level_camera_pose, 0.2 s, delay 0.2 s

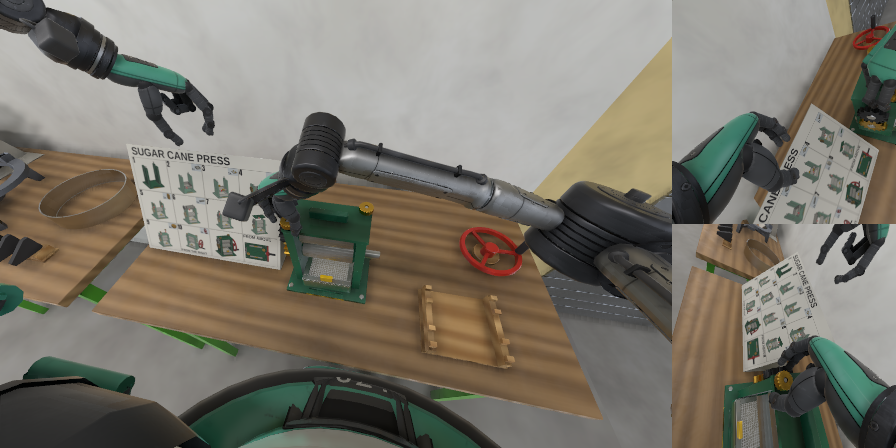R -102 336 283, 1 100 0, -72 1 70, 43, tips 15 18 124, 24 76 125, 6 75 125, -10 40 66, -22 39 59. L -287 224 423, 3 100 1, -73 3 -68, 43, tips 16 -18 125, 24 -76 125, 7 -76 125, -10 -41 66, -21 -39 59. Base. Head 10 48. Camera 575, -1 77 64, 100 1 0
R474584321501600500428501570043t500500500i500500500m500500500r500500500l500500500 L428556356503600501427503432043t500500500i500500500m500500500r500500500l500500500 B500500500 E500500

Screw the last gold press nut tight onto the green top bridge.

R475584322500600500411500546043i500499500 Li500499500l500500499
